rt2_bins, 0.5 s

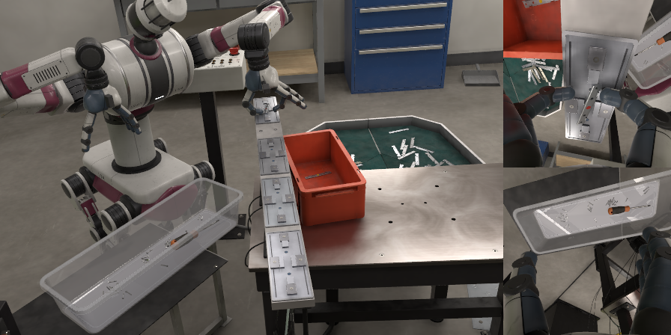R 480 -280 448, 0 0 -100, 0 100 0, 126, tips 0 -75 145, 23 74 147, 0 74 147, -23 74 147. L 692 119 430, 2 12 -99, -64 -76 -11, 28, tips 0 24 129, 23 -103 129, 0 -21 130, -23 -102 129. Camera 1711 -818 1045, -67 56 -50, 68 73 -8

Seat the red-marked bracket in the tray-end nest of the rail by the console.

0 128 128 128 128 128 128 0 128 128 128 128 128 128 128 128 128 128 128 128 119 134 135 115 124 121 199 128 128 128 128 128 128 128 128 128 128 128 128
